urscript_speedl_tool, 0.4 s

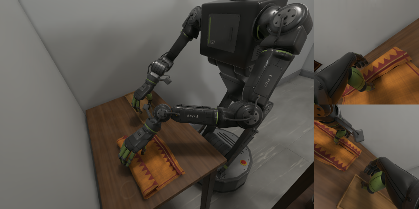R -134 463 588, -12 99 -8, -83 -14 -54, 28, tips 15 25 124, 21 68 125, 4 68 125, -13 69 121, -27 71 109. L -171 514 355, -24 96 -15, 82 28 49, 66, tips 14 -6 125, 21 -87 125, 4 -87 125, -12 -87 121, -27 -89 109. Base. Camera 549, -8 60 80, 99 14 0

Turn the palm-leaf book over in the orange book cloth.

speedl(in_tool([0.000, 0.000, 0.000, 0.00, 0.00, 0.00]), a=5) # right
rq_move(181) # right
set_thumb([0.000, 0.000, 0.000]) # right
set_index([0.000, 0.000, 0.000]) # right
set_middle([0.000, 0.000, 0.000]) # right
set_ring([0.000, 0.000, 0.000]) # right
set_little([0.000, 0.000, 0.000]) # right
speedl(in_tool([0.000, -0.013, 0.019, -0.51, 0.01, 0.00]), a=5) # left
rq_move(80) # left
set_thumb([0.000, 0.000, 0.000]) # left
set_index([0.000, 0.000, 0.000]) # left
set_middle([0.000, 0.000, 0.000]) # left
set_ring([0.000, 0.000, 0.000]) # left
set_little([0.000, 0.000, 0.000]) # left
set_base([0.000, 0.000, 0.000])
